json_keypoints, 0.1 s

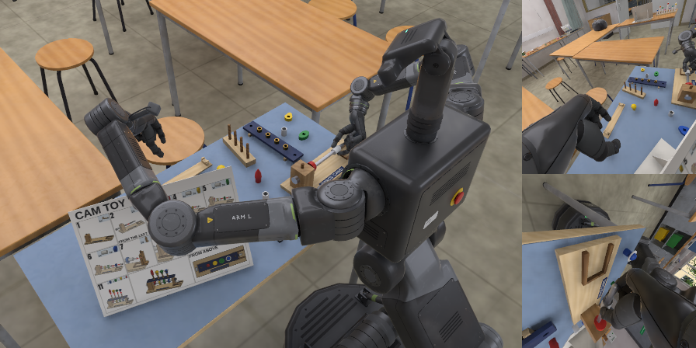R 376 -225 810, 15 93 -34, -86 -5 -50, 7, tips 15 32 124, 15 63 125, 6 45 62, -10 43 56, -22 42 51. L 537 329 1050, -22 -26 -94, -77 64 0, 23, tips 15 -21 124, 15 -73 125, 6 -43 74, -10 -40 66, -22 -39 60. Base. Camera -320 740 1878, 52 -46 -72, -67 -74 0
{"right": {"points": [358.4, -336.3, 850.5, 387.3, -224.3, 816.1, 364.4, -225.6, 802.9], "thumb": [14.7, 32.4, 124.0], "index": [15.3, 63.0, 125.0], "middle": [6.2, 45.1, 62.2], "ring": [-10.5, 43.4, 55.6], "little": [-22.1, 41.9, 50.8]}, "left": {"points": [563.5, 360.6, 1163.0, 520.6, 343.0, 1050.2, 553.5, 315.5, 1050.2], "thumb": [14.6, -20.6, 124.0], "index": [14.8, -73.4, 125.3], "middle": [6.5, -43.5, 73.7], "ring": [-9.8, -39.8, 66.1], "little": [-21.6, -39.0, 59.9]}, "base": [0.0, 0.0, 0.000]}

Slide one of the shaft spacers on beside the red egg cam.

{"right": {"points": [357.5, -301.6, 850.1, 383.8, -189.5, 814.8, 366.6, -190.4, 804.7], "thumb": [16.1, 42.7, 121.1], "index": [16.9, 52.8, 122.0], "ring": [-10.2, 42.8, 55.8], "little": [-21.7, 41.8, 50.8]}, "left": {"points": [563.5, 360.7, 1163.3, 520.6, 343.1, 1050.6, 553.6, 315.5, 1050.5], "index": [14.8, -73.3, 125.3], "middle": [6.4, -43.8, 73.2], "little": [-21.3, -39.0, 59.5]}, "base": [-0.1, 0.1, 0.000]}
